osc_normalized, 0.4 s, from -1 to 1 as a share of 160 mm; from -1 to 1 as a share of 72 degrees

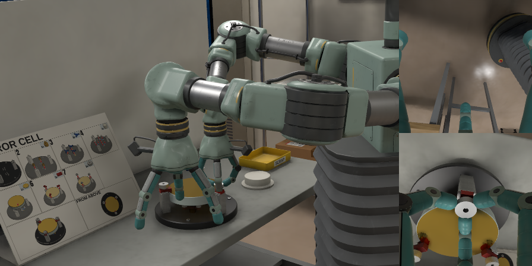R 444 -132 91, 0 0 -100, 89 46 0, 23, tips 0 -20 132, 18 9 133, -16 9 132. L 535 285 213, 0 0 -100, 0 -100 0, 142, tips 0 82 147, 71 -41 147, -71 -41 147. Base. Camera 491 1294 647, 0 -96 -27, -100 2 -6

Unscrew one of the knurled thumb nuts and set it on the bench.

[0.001, -0.006, -0.003, 0.000, 0.000, 0.009, 0.52, 0.000, -0.021, -0.004, 0.034, 0.028, -0.004, -0.031, 0.021, -0.002, 0.000, 0.000, 0.000, 0.000, 0.000, 0.000, -1.00, 0.000, 0.000, 0.000, 0.000, 0.000, 0.000, 0.000, 0.000, 0.000, 0.000, 0.000, 0.000]
